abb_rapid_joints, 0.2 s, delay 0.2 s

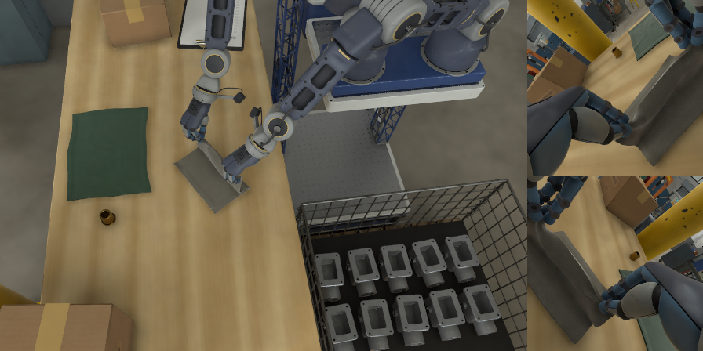R joints 122 57 44 124 3 -14 -57, 324 -583 88, 9 1 -100, 68 -73 6, 0, tips 12 31 105, 17 42 106, 2 41 106, -11 38 102. L joints -63 61 5 79 -56 0 55, 448 -504 88, -5 -8 -100, -40 92 -6, 0, tips 13 -32 105, 18 -43 106, 4 -44 106, -11 -38 103. Torso joints 667. Camera 993 -529 1049, -48 9 -87, 14 99 3
T_ROB_R: MoveAbsJ [122.1,56.6,43.5,123.5,3.4,-14.4,-57.0], vmax, fine, tool0;
T_ROB_R: g_MoveTo 0.0;
T_ROB_R: Set_thumb [11.7,31.1,105.4];
T_ROB_R: Set_index [17.4,42.2,105.5];
T_ROB_R: Set_middle [2.2,41.4,105.7];
T_ROB_R: Set_ring [-10.7,38.1,102.2];
T_ROB_L: MoveAbsJ [-63.3,61.0,5.5,79.0,-56.1,-0.3,55.3], vmax, fine, tool0;
T_ROB_L: g_MoveTo 0.0;
T_ROB_L: Set_thumb [13.2,-31.6,105.1];
T_ROB_L: Set_index [18.4,-43.4,105.9];
T_ROB_L: Set_middle [3.6,-43.6,105.5];
T_ROB_L: Set_ring [-10.5,-38.4,102.6];
Set_torso [666.7];

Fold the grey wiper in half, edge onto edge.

T_ROB_R: MoveAbsJ [123.8,51.9,35.8,133.2,-24.8,-20.3,-31.0], vmax, fine, tool0;
T_ROB_R: Set_thumb [14.4,50.0,98.9];
T_ROB_R: Set_index [16.4,31.5,101.6];
T_ROB_R: Set_middle [3.3,36.3,103.1];
T_ROB_R: Set_ring [-10.6,38.5,102.4];
T_ROB_L: MoveAbsJ [-76.9,56.0,-13.7,95.9,-43.9,-17.1,55.2], vmax, fine, tool0;
T_ROB_L: Set_thumb [14.7,-48.7,98.4];
T_ROB_L: Set_index [16.9,-33.6,101.9];
T_ROB_L: Set_middle [3.9,-37.8,102.7];
T_ROB_L: Set_ring [-10.5,-39.1,102.6];
Set_torso [667.6];
